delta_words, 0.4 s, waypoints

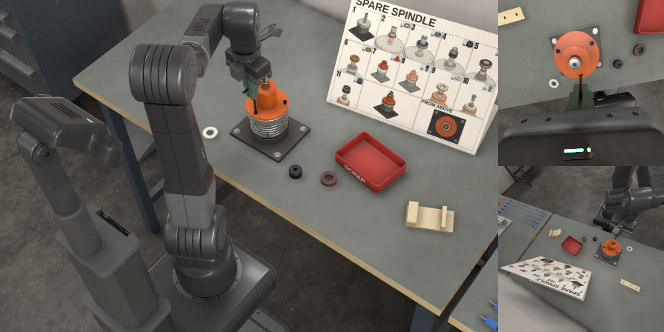R -92 1152 1140, 0 100 0, 68 0 -73, 4. Base. Camera 1349, -7 78 62, 100 9 0

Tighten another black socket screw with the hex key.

R left 1 down 3 away 3 cw 35 close 4 B500500500
